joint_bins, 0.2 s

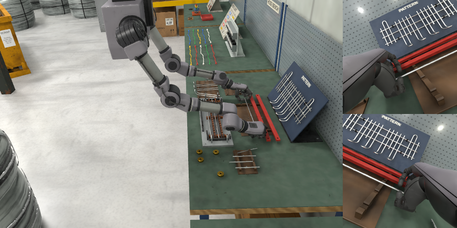R joints 21 -2 55 33 -19 -23, 640 -190 17, 36 26 -90, 93 0 37, 5, tips 15 32 108, 22 60 110, 5 44 74, -11 40 66, -27 38 59. L joints 21 -2 55 32 -19 -23, 641 188 18, 36 -26 -90, -93 0 -37, 4, tips 15 -33 108, 22 -60 110, 5 -43 74, -11 -40 66, -27 -38 60. Torso joints 637. Base. Camera 278 -1455 955, -6 85 -52, 100 3 -7

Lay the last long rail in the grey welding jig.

130 128 122 135 131 121 13 128 128 128 128 128 128 128 128 128 128 128 128 128 128 128 129 129 123 135 130 122 11 128 128 128 128 128 128 128 128 128 128 128 128 128 128 128 128 128 128 128
